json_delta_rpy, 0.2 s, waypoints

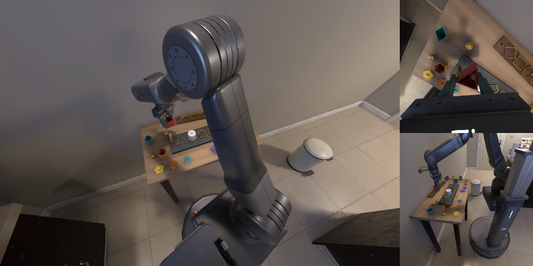R 12 552 993, 0 1 -100, 90 44 0, 49. Base. Head 54 52. Camera -128 63 1519, 36 50 -79, 81 -58 0

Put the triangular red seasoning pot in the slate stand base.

{"arm": {"position": {"x": 21.7, "y": -43.5, "z": -13.5}, "rotation": {"roll": -0.3, "pitch": -0.5, "yaw": -8.0}, "grip": 0.36}, "base": {"forward": 0.2, "left": -0.1, "turn_left": 0.0}}
